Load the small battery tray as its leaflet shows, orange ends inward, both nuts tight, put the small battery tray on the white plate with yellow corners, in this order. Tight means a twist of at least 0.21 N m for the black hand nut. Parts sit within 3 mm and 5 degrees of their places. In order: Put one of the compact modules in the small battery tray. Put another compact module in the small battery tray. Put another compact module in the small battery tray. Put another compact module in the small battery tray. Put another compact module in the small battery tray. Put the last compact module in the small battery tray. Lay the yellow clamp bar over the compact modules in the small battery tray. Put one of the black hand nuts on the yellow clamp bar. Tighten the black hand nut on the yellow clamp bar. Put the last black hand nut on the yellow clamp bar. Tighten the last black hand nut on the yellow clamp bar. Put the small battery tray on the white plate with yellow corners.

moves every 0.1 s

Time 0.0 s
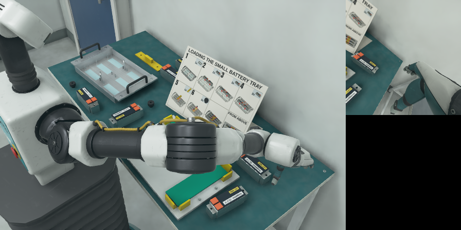C544 R588713408500600500577500564096t515488623i521606624m504606625r487607622l472604602e509622358

R497498500
hold
R498498499
R498498496500500499500
R499497493
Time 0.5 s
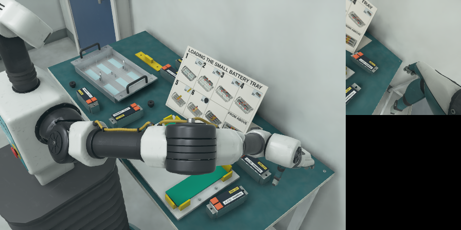C544 R588712407500600500577500564096t515488623i521606624m504606625r487607622l472604602e509623357

R500496490500501499500
R501495488500501498500
R501495485500501498500
R501497483500501498500
R503497481500502498500
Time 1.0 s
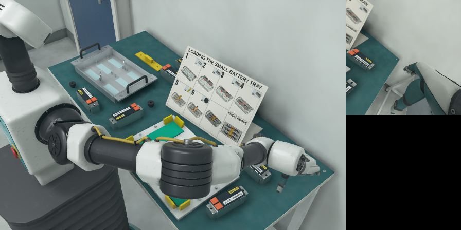C544 R590711399503600500578498563096t515488623i521606624m504606625r487607622l472604602e506628349

R503499480500502498500
R503500478500502498500
R502502478500502497500
R502503478500502497500
R501506480500502498500
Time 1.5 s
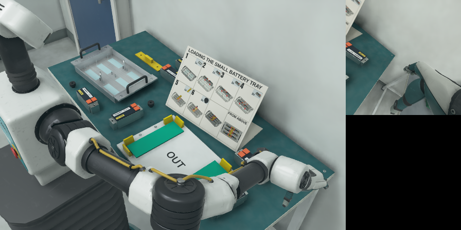C544 R592713388507600500580494560096t515488623i521606624m504606625r487607622l472604602e502640337

R501509481499502498500
R500512484499503498500
R499514487500503498500e492547489
R499517490500503499500e490550492
R499519495500502499500e492551499
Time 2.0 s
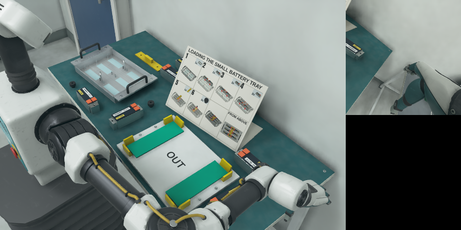C544 R593719381510600500582492557096t515488623i521606624m504606625r487607622l472604602e498661331

R498521501500502499500e495552505
R498520507500502500500
R498520512500503500500
R497521518
R497520524500502500500
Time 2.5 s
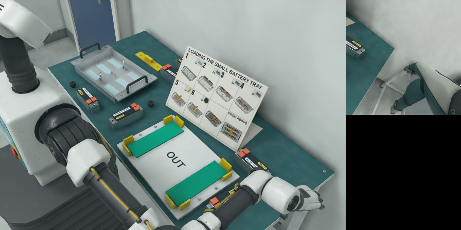C544 R593732386510600500584492553096t515488623i521606624m504606625r487607622l472604602e496686337

R496518530500501501500
R496516535500501502500
R495513539
R494509543501500502500
R493505545
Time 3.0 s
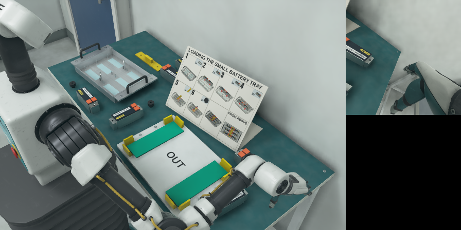C544 R591739405506600501585494552096t515488623i521606624m504606625r487607622l472604602e496706356

R492501547500499502500
R491499547
R491495548500499502500
R489492547500498502500
R489489545
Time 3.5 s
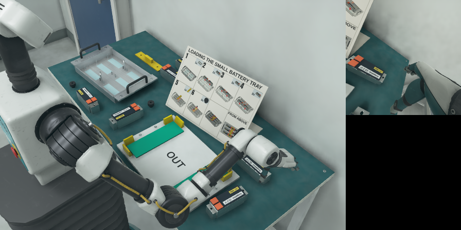C544 R587738429503600501584497554096t515488623i521606624m504606625r487607622l472604602e497715381

R488488542500498501500
R488486540500498501500
R488485536499498501500
R488486531499498501500
R489487527500498501500
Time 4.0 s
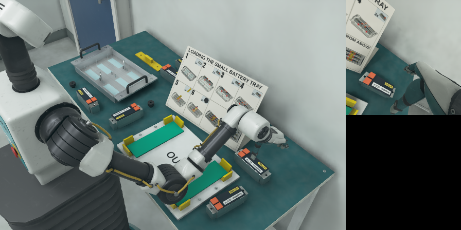C544 R582732447501600500582499557096t515488623i521606624m504606625r487607622l472604602e496715400

R490487523
R492488520500499501500
R493490515
R495493510500499500500
R496496506
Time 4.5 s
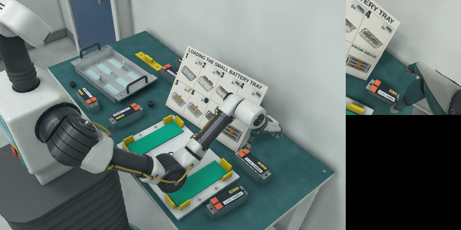C544 R579728456500600500581500558096t515488623i521606624m504606625r487607622l472604602e496714409

hold
hold
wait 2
R498497500
R497496500
hold
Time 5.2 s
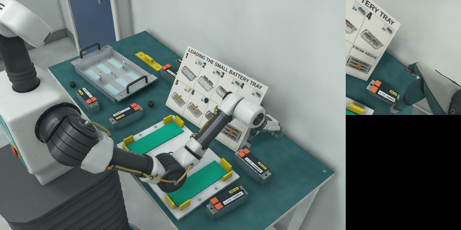C544 R579728456500600500581500558096t515488623i521606624m504606625r487607622l472604602e495714409

hold
hold
R498500500
R498507500e501508500
R498516500499500500500e502517500
R498525500e502525500
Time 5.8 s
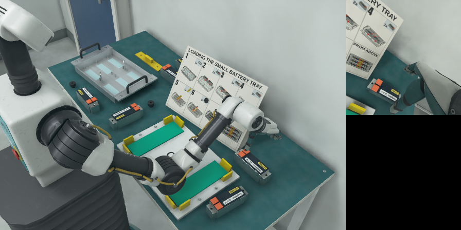C544 R578733456500600500581501558096t515488623i521606624m504606625r487607622l472604602e495717409

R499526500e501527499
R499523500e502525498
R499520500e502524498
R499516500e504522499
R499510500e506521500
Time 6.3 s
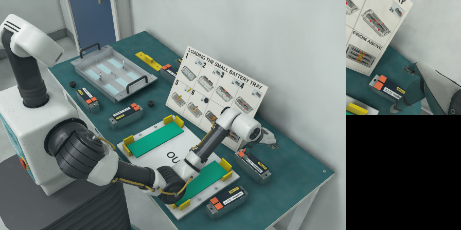C544 R578745456500600499581500558096t515488623i521606624m504606625r487607622l472604602e495730409

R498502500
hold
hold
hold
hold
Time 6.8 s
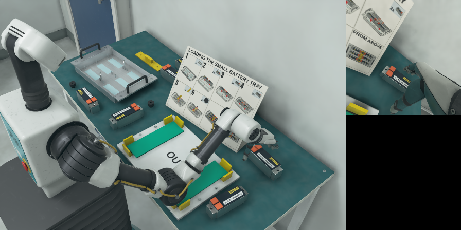C544 R578745456500600500581500558096t515488623i521606624m504606625r487607622l472604602e496733409

hold
R508499504501501500500t500502501i500498501m500498500r500498500l500498501
R516499507501502500500t500511501i500488501m500488500r500488500l500491505
R521500509500502500500m500488500r500488500l500492504
R519502509500502500500t500512500i500489500m500488500r500489500l501493503
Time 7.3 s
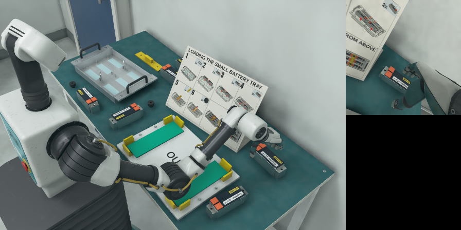C544 R585746458499600500582501557081t515499624i521594625m504595625r488595622l472595607e499729412

R519504508500503499500t500505501i500499500m500499500l501496502
R517507507t500516501i500493501m500496500r500496500l500498501
R513511506500502499500t500506500i500498500m500499500
R508513504t500512499i500493500m500495500
R503511501t500494499i500501499m500498500
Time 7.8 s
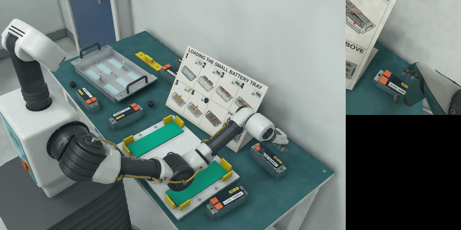C544 R592751461500600500584500554060t515513625i521586626m504589625r488590622l473592608e502724417

R500506500
Rt500492500
Ri500501500
hold
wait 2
R502500503
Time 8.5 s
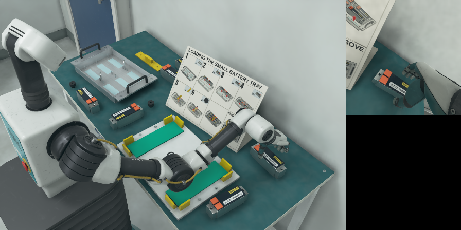C544 R593753461500600500584500554070t515504625i521589625m504589625r488590622l473592608e502725417

R505502506500501500500
R505506506
R501510503
R499513500
R498514499
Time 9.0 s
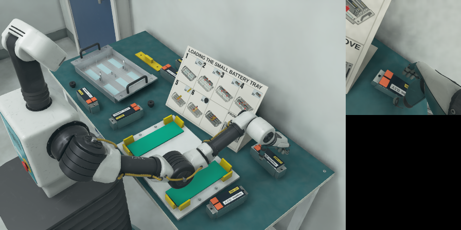C544 R595758463500600500585500553070t515504625i521589625m504589625r488590622l473592608e502723419

R498512500
R498508501
R498504500
R498501500
hold
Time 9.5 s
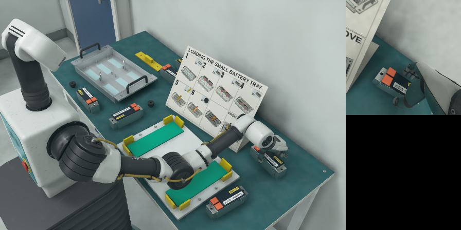C544 R594762463500600500585500553070t515504625i521589625m504589625r488590622l473592608e501724419

R499498500
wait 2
Rt500511500i500488500m500488500r500488500l500488501
hold
Rt500511500i500488500m500488500r500488500l500489500
Rt500510500i500488500m500488500r500488500l500490499
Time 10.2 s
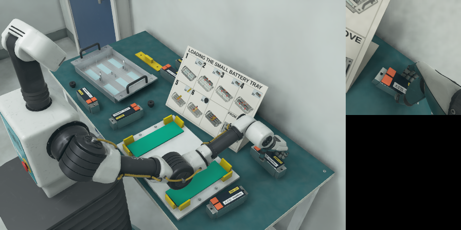C544 R594762463500600500585500553046t515515625i521576625m504576626r488576622l473578609e502724419

Rt500501500i500499500m500500499r500495500l500496500
Rt501512498i500496499m500499499
Rt502525495i500491498m500496498r500496499
Rt502531492i499487497m500493498
R499496500t502529493
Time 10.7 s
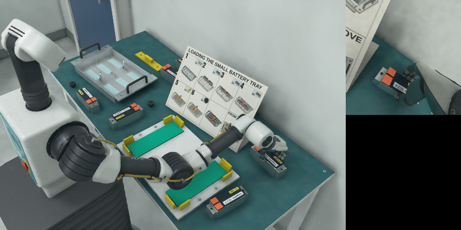C544 R594762463500600500585500553043t515517624i521574625m504575625r487575622l472575609e502724419

R499492500t502532491i499482496m500489498l500495500
R498484500i500482496r501494499
R496472500
R492461498
R487453497500501500500
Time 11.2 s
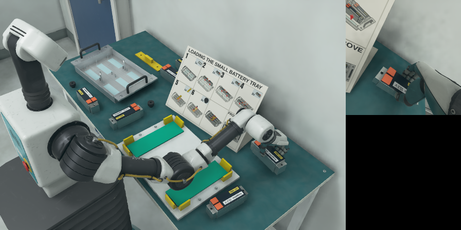C544 R593752462500600500585500553042t516517625i521574625m504574626r488574622l472570609e502724418

R480454495
R474458493500502500500
R467466491500503500500
R463472490500503500500
R459479490499503501500
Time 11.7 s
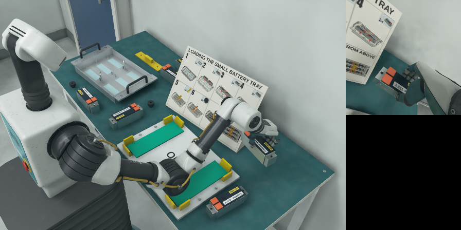C544 R578735458501600500587499549042t516517625i521574625m504574626r488574622l472570609e498729416

R457484489499503501500
R458489489500503501500
R463492490500502500500
R473495493
R486496497500501501500t500532491m501489497
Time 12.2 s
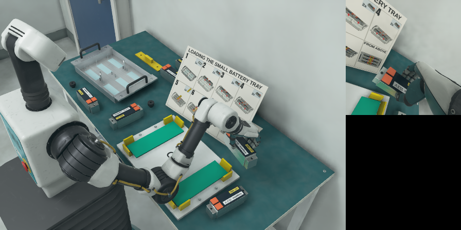C544 R561732454501600500589499546042t516517625i521574625m504574626r488574622l472570609e489738414

hold
hold
hold
hold
R498496500 B500502503
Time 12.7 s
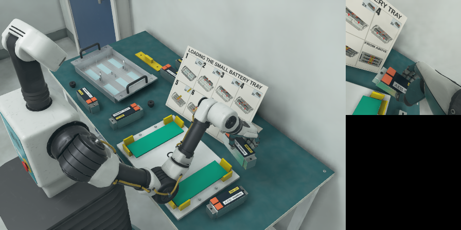C544 R561733454500600500589500545042t516517625i521574625m504574626r488574622l472570609e489738414

B500510510
B500521521
B500532533
B500542544
R496495503499500499500t499532491 B500550552
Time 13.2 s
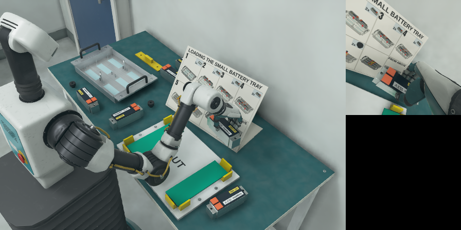C544 R547733482499600500584500555042t516517625i521574625m504574626r488574622l472570609e481738432

B499557560
B498563566
B498566569
B498568570
B497569572
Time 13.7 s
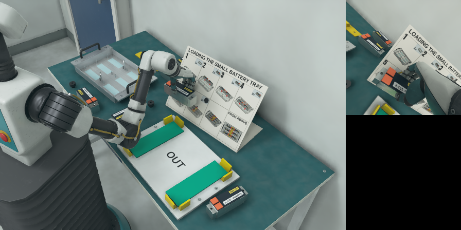C544 R503733539500600500567500574042t515517625i521574625m504574626r488574622l472570609e453738472

R498496500 B498566569
B498563566
B499556559
B499549552
B499541543
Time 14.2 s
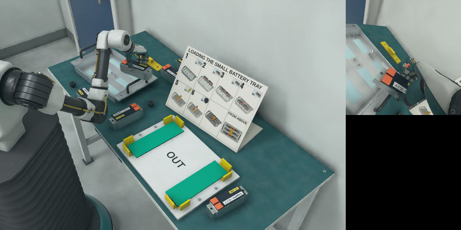C544 R454733578500600500550500587042t515517625i521574625m504574626r488574622l472570609e419738503

B499532533
B500521522
B501510511
hold
hold
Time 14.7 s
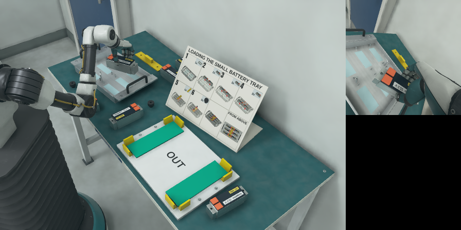C544 R441733587500600500545500589042t515517625i521574625m504574626r488574622l472570609e407738512

hold
hold
hold
hold
hold
